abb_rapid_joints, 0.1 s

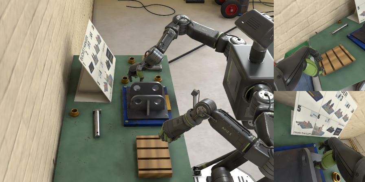R joints 99 39 -103 103 60 -91 106, 536 -214 927, -1 0 -100, 75 -66 -1, 29, tips 15 16 124, 15 77 125, 6 44 75, -10 40 66, -21 39 60. L joints 90 82 -70 125 83 -75 48, 418 303 1033, -2 -18 -98, -100 -1 2, 22, tips 15 -28 124, 24 -65 125, 6 -65 125, -10 -40 66, -22 -39 59. Torso joints 374. Base. Camera 636 1340 2072, -6 -79 -61, -100 4 3
T_ROB_R: MoveAbsJ [98.6,39.5,-102.7,103.0,59.5,-91.1,105.9], vmax, fine, tool0;
T_ROB_R: g_MoveTo 29.2;
T_ROB_R: Set_thumb [14.9,16.1,124.5];
T_ROB_R: Set_index [15.1,77.2,125.3];
T_ROB_R: Set_middle [6.1,43.5,74.6];
T_ROB_R: Set_ring [-10.0,40.0,66.3];
T_ROB_R: Set_little [-21.0,38.6,59.6];
T_ROB_L: MoveAbsJ [89.9,82.3,-69.6,124.6,83.2,-74.5,47.9], vmax, fine, tool0;
T_ROB_L: g_MoveTo 22.2;
T_ROB_L: Set_thumb [14.7,-28.1,124.1];
T_ROB_L: Set_index [23.7,-65.3,125.4];
T_ROB_L: Set_middle [6.5,-65.3,125.2];
T_ROB_L: Set_ring [-9.8,-39.9,66.0];
T_ROB_L: Set_little [-21.6,-39.4,59.0];
Set_torso [373.6];
Set_base [0.0,0.0,0.0];

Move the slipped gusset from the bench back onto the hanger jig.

T_ROB_R: MoveAbsJ [98.0,39.1,-102.7,102.3,59.5,-90.8,106.1], vmax, fine, tool0;
T_ROB_R: g_MoveTo 29.4;
T_ROB_R: Set_thumb [15.1,16.0,124.4];
T_ROB_R: Set_index [15.1,77.3,125.3];
T_ROB_R: Set_middle [5.5,43.3,74.0];
T_ROB_R: Set_ring [-10.1,39.6,65.9];
T_ROB_R: Set_little [-21.2,39.1,59.3];
T_ROB_L: g_MoveTo 22.5;
T_ROB_L: Set_thumb [14.7,-28.0,124.1];
T_ROB_L: Set_index [23.8,-66.2,125.5];
T_ROB_L: Set_middle [6.4,-66.2,125.3];
T_ROB_L: Set_ring [-9.8,-39.9,65.9];
T_ROB_L: Set_little [-21.3,-39.4,58.4];
Set_base [0.0,0.1,0.0];
